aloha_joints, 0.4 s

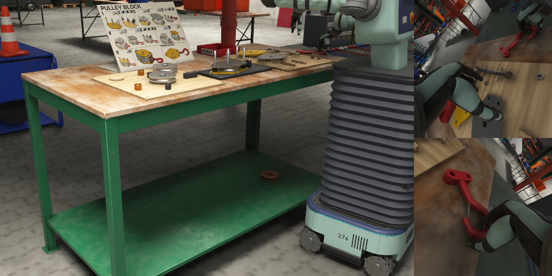R joints 23 67 -32 137 63 -111 119, 405 -294 863, 0 0 -100, 91 -41 0, 22, tips 13 15 104, 12 63 106, 5 37 62. L joints 91 43 -71 118 83 -81 82, 436 -29 990, 0 0 -100, -75 66 0, 48, tips 13 2 104, 13 -81 105, 5 -36 63. Torso joints 231. Base. Camera -564 1888 1248, 58 -73 -35, -78 -63 1
[1.594, 0.752, -1.244, 2.067, 1.455, -1.416, 1.434, 0.60, 0.013, 0.002, 0.104, 0.013, -0.081, 0.105, 0.005, -0.036, 0.063, 0.408, 1.177, -0.551, 2.385, 1.098, -1.939, 2.085, 0.28, 0.013, 0.015, 0.104, 0.012, 0.063, 0.106, 0.005, 0.037, 0.062, 0.231, 0.000, 0.000, 0.000]

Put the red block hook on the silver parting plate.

[1.623, 0.581, -1.263, 1.901, 1.430, -1.403, 1.406, 0.39, 0.013, -0.010, 0.104, 0.013, -0.070, 0.105, 0.005, -0.036, 0.063, 0.430, 1.183, -0.541, 2.406, 1.150, -1.984, 2.114, 0.29, 0.013, 0.015, 0.104, 0.012, 0.065, 0.106, 0.005, 0.036, 0.063, 0.231, 0.000, 0.000, 0.000]
